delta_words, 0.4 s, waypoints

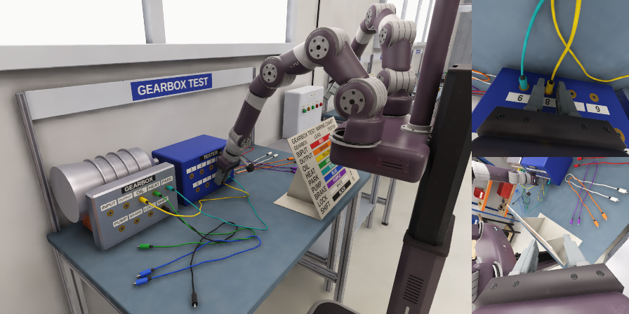R 424 218 1340, -54 68 -50, -14 51 85, 50. L -64 511 1065, -34 90 27, -63 0 -78, 26. Base. Camera 1431, 0 36 93, 100 0 0

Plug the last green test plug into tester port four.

R left 1 away 1 L right 11 up 42 near 26 ccw 1
